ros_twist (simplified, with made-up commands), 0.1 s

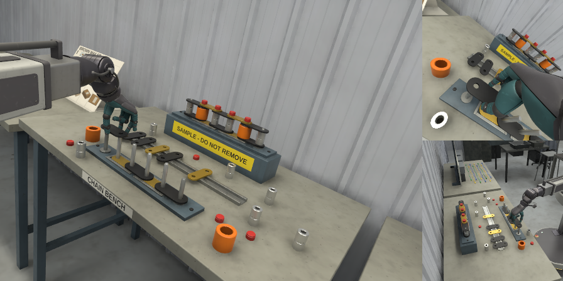R 653 290 959, -1 11 -99, 99 14 0, 17, tips 15 18 124, 22 72 124, 6 28 74, -12 69 120, -28 85 105. Base. Camera 170 -496 1311, 73 59 -35, 68 -71 21

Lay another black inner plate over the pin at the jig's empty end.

twist: {linear: {x: 0.005, y: 0.007, z: -0.020}, angular: {x: 0.00, y: 0.00, z: 0.00}}
gripper: {position: 0.002}
thumb: {thumb_x: 0.000, thumb_y: 0.000, thumb_z: 0.000}
index: {index_x: 0.000, index_y: 0.000, index_z: 0.000}
middle: {middle_x: 0.000, middle_y: 0.000, middle_z: 0.000}
ring: {ring_x: 0.000, ring_y: 0.000, ring_z: 0.000}
little: {little_x: 0.000, little_y: 0.000, little_z: 0.000}
cmd_vel: {linear: {x: 0.000, y: 0.000}, angular: {z: 0.00}}
